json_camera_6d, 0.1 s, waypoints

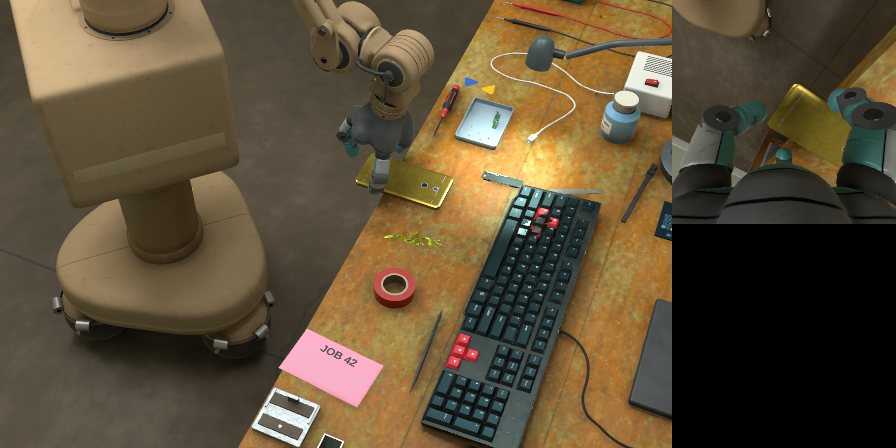R 59 -113 1476, -18 58 80, 89 44 -12, 80, tips 0 -32 120, 52 30 119, -51 30 120. Camera 1080, -2 -66 -75
{"arm": {"position": [0.059, -0.113, 1.476], "rotation": [0.419, -0.688, 0.592, 0.890, 0.440, -0.118], "gripper": 0.080, "thumb": [0.000, -0.032, 0.120], "index": [0.052, 0.030, 0.119], "middle": [-0.051, 0.030, 0.120]}}

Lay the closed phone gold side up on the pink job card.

{"arm": {"position": [0.059, -0.112, 1.479], "rotation": [0.419, -0.689, 0.592, 0.890, 0.440, -0.118], "gripper": 0.078, "thumb": [0.000, -0.028, 0.120], "index": [0.051, 0.029, 0.119], "middle": [-0.051, 0.030, 0.119]}}
